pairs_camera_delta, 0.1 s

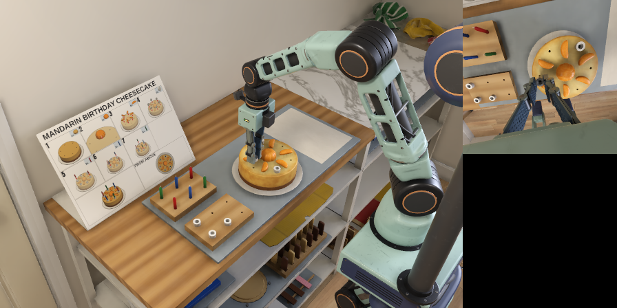R 68 1 1369, -1 76 65, 60 -51 61, 18. Base. Camera 1016, 1 -76 -65

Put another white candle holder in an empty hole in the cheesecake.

position x=+0 y=+5 z=+4 rotation rx=+0.1 ry=+0.0 rz=+0.1 grip=-10 | base forward=+0 left=+0 turn_left=+0.0
